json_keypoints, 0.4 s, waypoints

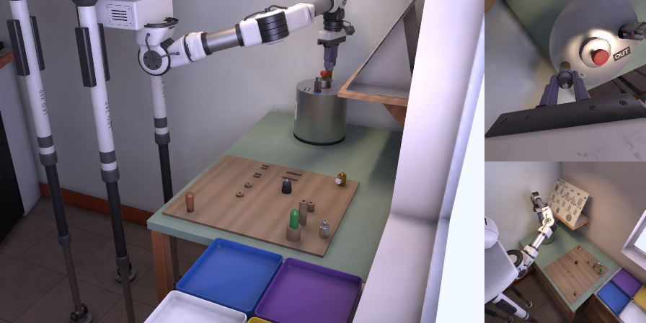R 669 450 257, 0 0 -100, -33 -94 0, 27. Base. Camera 1095 -1257 741, -37 81 -46, 91 41 0
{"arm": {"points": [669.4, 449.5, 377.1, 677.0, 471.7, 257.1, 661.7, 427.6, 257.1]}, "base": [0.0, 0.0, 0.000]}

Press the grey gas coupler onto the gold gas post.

{"arm": {"points": [669.7, 450.2, 376.1, 679.2, 477.9, 256.0, 659.7, 421.5, 256.3]}, "base": [0.0, 0.1, 0.000]}
